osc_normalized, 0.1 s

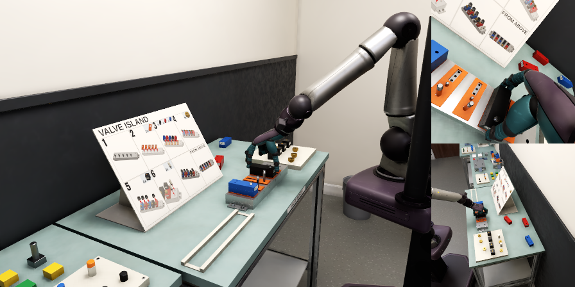R 351 328 68, -1 4 -100, 92 40 1, 84, tips 15 -4 125, 23 94 127, 6 95 126, -10 43 56, -22 42 51. Base. Camera -401 1072 472, 77 -56 -29, -60 -80 -3

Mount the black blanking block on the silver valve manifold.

[0.016, -0.006, 0.049, 0.002, 0.007, 0.028, -0.71, 0.000, 0.000, 0.000, 0.000, 0.000, 0.000, 0.000, 0.000, 0.000, 0.000, 0.000, 0.000, 0.000, 0.000, 0.000, 0.000, 0.000, 0.000]
